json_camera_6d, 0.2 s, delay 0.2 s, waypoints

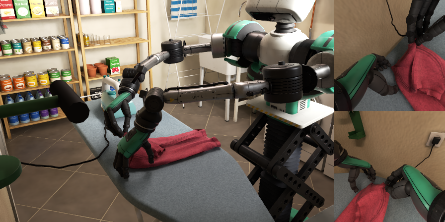R -138 67 959, 31 93 -20, -84 17 -51, 0, tips 16 43 122, 22 57 125, 5 55 125, -12 51 122, -28 53 109. L -84 157 887, 24 81 53, 94 -34 8, 62, tips 15 -9 124, 21 -86 125, 4 -86 125, -13 -86 121, -27 -89 109. Base. Camera 1388, -2 -92 -38
{"right": {"position": [-0.138, 0.067, 0.959], "rotation": [0.445, -0.327, -0.834, -0.841, 0.169, -0.515], "gripper": 0.000, "thumb": [0.016, 0.043, 0.122], "index": [0.022, 0.057, 0.125], "middle": [0.005, 0.055, 0.125], "ring": [-0.012, 0.051, 0.122], "little": [-0.028, 0.053, 0.109]}, "left": {"position": [-0.084, 0.157, 0.887], "rotation": [-0.246, -0.476, 0.844, 0.938, -0.336, 0.084], "gripper": 0.062, "thumb": [0.015, -0.009, 0.124], "index": [0.021, -0.086, 0.125], "middle": [0.004, -0.086, 0.125], "ring": [-0.013, -0.086, 0.121], "little": [-0.027, -0.089, 0.109]}, "base": [0.000, 0.000, 0.000]}

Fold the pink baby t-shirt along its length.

{"right": {"position": [-0.133, 0.057, 0.957], "rotation": [0.434, -0.324, -0.840, -0.845, 0.176, -0.505], "gripper": 0.000, "thumb": [0.017, 0.057, 0.116], "index": [0.021, 0.045, 0.121], "middle": [0.005, 0.051, 0.123], "ring": [-0.012, 0.052, 0.122], "little": [-0.028, 0.053, 0.109]}, "left": {"position": [-0.086, 0.161, 0.884], "rotation": [-0.244, -0.480, 0.842, 0.941, -0.326, 0.088], "gripper": 0.072, "thumb": [0.015, -0.004, 0.124], "index": [0.021, -0.089, 0.125], "middle": [0.004, -0.096, 0.125], "ring": [-0.013, -0.090, 0.121], "little": [-0.027, -0.092, 0.108]}, "base": [0.000, 0.000, 0.000]}
